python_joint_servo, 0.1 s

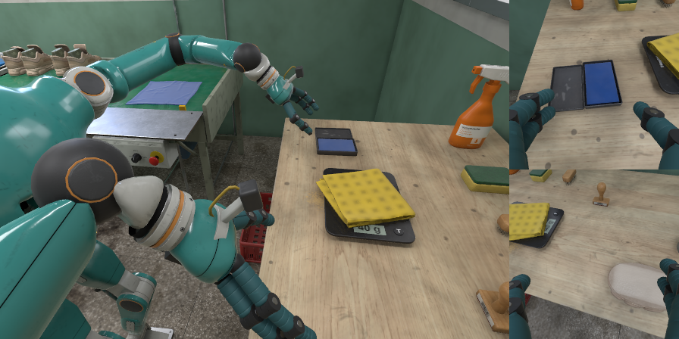R joints 90 65 -36 117 -118 86 -42, 590 -149 152, 67 21 -71, 31 -95 1, 126, tips 0 -84 140, 12 82 142, -12 82 142. L joints 68 92 -36 109 -115 57 -51, 624 381 86, 73 -1 -69, -8 -99 -7, 94, tips 0 56 146, 12 -55 147, -12 -55 147. Torso joints 406. Camera 601 -351 464, -15 78 -61, 99 16 -3
right.servo_j([1.563, 1.134, -0.625, 2.046, -2.052, 1.494, -0.728])
right.gripper.move(0.126)
right.move_thumb(0.000, -0.084, 0.140)
right.move_index(0.012, 0.082, 0.142)
right.move_middle(-0.012, 0.082, 0.142)
left.servo_j([1.189, 1.607, -0.633, 1.900, -2.001, 0.997, -0.897])
left.gripper.move(0.094)
left.move_thumb(0.000, 0.056, 0.146)
left.move_index(0.012, -0.055, 0.147)
left.move_middle(-0.012, -0.055, 0.147)
torso.move(0.406)

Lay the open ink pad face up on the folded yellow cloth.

right.servo_j([1.565, 1.134, -0.625, 2.047, -2.050, 1.495, -0.728])
right.move_thumb(0.000, -0.085, 0.140)
right.move_middle(-0.012, 0.083, 0.141)
left.servo_j([1.252, 1.597, -0.684, 1.901, -2.010, 1.018, -0.882])
left.move_thumb(0.000, 0.056, 0.145)
